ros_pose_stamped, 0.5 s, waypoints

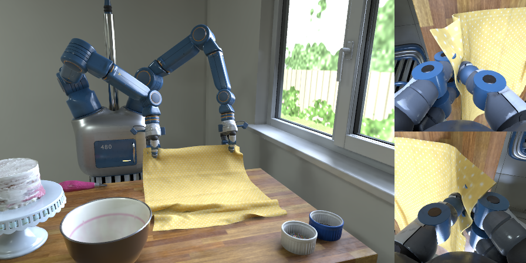R 371 153 124, 35 0 -94, -94 0 -35, 0, tips 0 -4 116, 18 9 120, -18 8 120. L 372 482 123, 34 0 -94, 94 -1 34, 0, tips 0 6 116, 16 -9 120, -17 -8 120. Camera 1453 34 469, -94 26 -23, 26 96 1
right_pose: {position: {x: 0.3706, y: 0.1532, z: 0.1242}, orientation: {x: -0.695, y: 0.696, z: -0.126, w: 0.125}}
right_gripper: {position: 0.0000}
right_thumb: {thumb_x: 0.0000, thumb_y: -0.0042, thumb_z: 0.1161}
right_index: {index_x: 0.0175, index_y: 0.0094, index_z: 0.1202}
right_middle: {middle_x: -0.0180, middle_y: 0.0085, middle_z: 0.1198}
left_pose: {position: {x: 0.3720, y: 0.4820, z: 0.1233}, orientation: {x: 0.698, y: 0.694, z: 0.123, w: 0.124}}
left_gripper: {position: 0.0000}
left_thumb: {thumb_x: 0.0000, thumb_y: 0.0056, thumb_z: 0.1163}
left_index: {index_x: 0.0162, index_y: -0.0088, index_z: 0.1200}
left_middle: {middle_x: -0.0175, middle_y: -0.0081, middle_z: 0.1196}

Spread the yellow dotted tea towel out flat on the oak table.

right_pose: {position: {x: 0.3588, y: 0.1538, z: 0.1144}, orientation: {x: -0.698, y: 0.698, z: -0.115, w: 0.114}}
right_thumb: {thumb_x: 0.0000, thumb_y: 0.0001, thumb_z: 0.1134}
right_index: {index_x: 0.0150, index_y: 0.0049, index_z: 0.1183}
right_middle: {middle_x: -0.0148, middle_y: 0.0047, middle_z: 0.1185}
left_pose: {position: {x: 0.3598, y: 0.4838, z: 0.1145}, orientation: {x: 0.697, y: 0.697, z: 0.120, w: 0.119}}
left_thumb: {thumb_x: 0.0000, thumb_y: 0.0000, thumb_z: 0.1130}
left_index: {index_x: 0.0156, index_y: -0.0064, index_z: 0.1187}
left_middle: {middle_x: -0.0156, middle_y: -0.0050, middle_z: 0.1181}
